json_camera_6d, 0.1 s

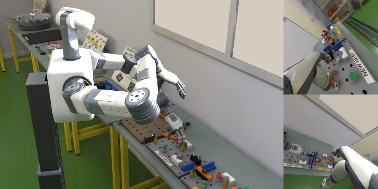R 119 2 1503, 1 90 45, 99 -8 14, 96, tips 15 -12 123, 21 106 124, 4 106 125, -13 107 122, -28 104 102. L 181 237 1843, 14 85 51, -63 -33 71, 75, tips 15 -2 124, 24 -91 125, 7 -92 126, -10 -40 66, -22 -39 59. Base. Camera 1126, -1 -90 -44
{"right": {"position": [0.119, 0.002, 1.503], "rotation": [-0.159, -0.439, 0.884, 0.987, -0.077, 0.140], "gripper": 0.096, "thumb": [0.015, -0.012, 0.123], "index": [0.021, 0.106, 0.124], "middle": [0.004, 0.106, 0.125], "ring": [-0.013, 0.107, 0.122], "little": [-0.028, 0.104, 0.102]}, "left": {"position": [0.181, 0.237, 1.843], "rotation": [-0.767, 0.416, -0.488, -0.627, -0.326, 0.708], "gripper": 0.075, "thumb": [0.015, -0.002, 0.124], "index": [0.024, -0.091, 0.125], "middle": [0.007, -0.092, 0.126], "ring": [-0.010, -0.040, 0.066], "little": [-0.022, -0.039, 0.059]}, "base": [0.000, 0.000, 0.000]}

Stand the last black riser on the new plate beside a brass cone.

{"right": {"position": [0.119, 0.002, 1.503], "rotation": [-0.158, -0.439, 0.885, 0.987, -0.076, 0.139], "gripper": 0.096, "thumb": [0.015, -0.012, 0.123], "index": [0.021, 0.106, 0.124], "middle": [0.004, 0.106, 0.125], "ring": [-0.013, 0.107, 0.122], "little": [-0.028, 0.104, 0.102]}, "left": {"position": [0.160, 0.227, 1.861], "rotation": [-0.903, 0.331, -0.273, -0.394, -0.387, 0.834], "gripper": 0.075, "thumb": [0.015, -0.002, 0.124], "index": [0.024, -0.092, 0.126], "middle": [0.007, -0.092, 0.126], "ring": [-0.010, -0.040, 0.065], "little": [-0.021, -0.039, 0.059]}, "base": [0.000, 0.000, 0.000]}
